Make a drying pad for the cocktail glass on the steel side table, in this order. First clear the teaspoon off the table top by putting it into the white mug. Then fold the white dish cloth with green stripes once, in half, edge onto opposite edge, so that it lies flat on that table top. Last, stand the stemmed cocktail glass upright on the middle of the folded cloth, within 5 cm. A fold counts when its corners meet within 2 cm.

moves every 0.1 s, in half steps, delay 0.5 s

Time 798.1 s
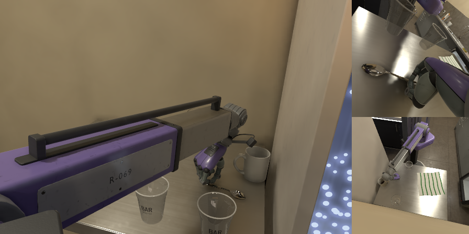C523 R527630425508600505420510440000t517540604i520550601m507532575r492529569l483531560e528574422

R499484498
R497492500t500502499i500499500m500500499
Ri500499500m500500503r499501500l500500503
Rt500501499i500500499m500501505r499501502l500500505
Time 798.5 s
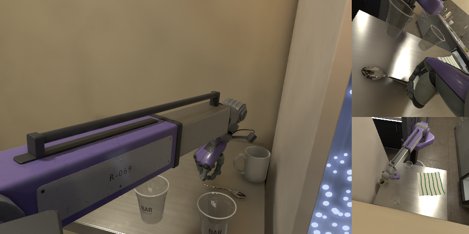C523 R527625425509599507421512440000t517540603i520550601m507532571r492528565l483531557e527570421

Ri500500499m500501506r499501503l500500506
R499500498t501500499i500501500m500501503r500500503
R500502497t500496501i499507502m500501503r500500503l500501506
R500506497500502503500t500491501i498513503m500501503r500501507
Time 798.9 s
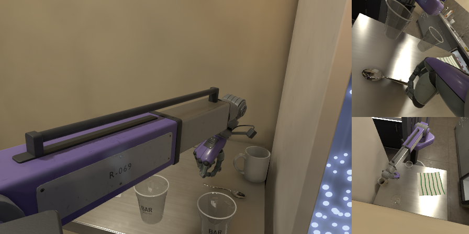C523 R527623425511599508421513440000t517540604i520551602m507532571r492528564l483531557e526568421

R502510499498502504500t500489501i498515503m499500508l500500506
R502512499498504504500t500491501m499501507r500502506l500500505
R503516498497504502500m500501506r500501503l500500504
R503516498498504504500t500499499m500501503
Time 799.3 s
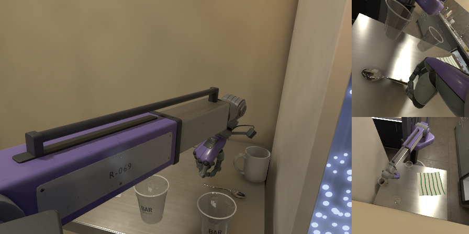C523 R527624425511599508421513440000t517539603i520553602m507533576r492529570l483531562e526568421

R503518498496504505500t500500499m500501502l500501502
R503518498496504505500m500501502
R504520495496504505500m500502501
R502514496m500501501l500501501
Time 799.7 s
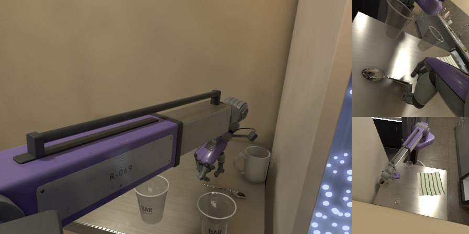C523 R527626425508599506419510442008t517528605i518568605m506534584r492531577l482531568e528570421

R500506497498502501500
R500500500
hold
hold
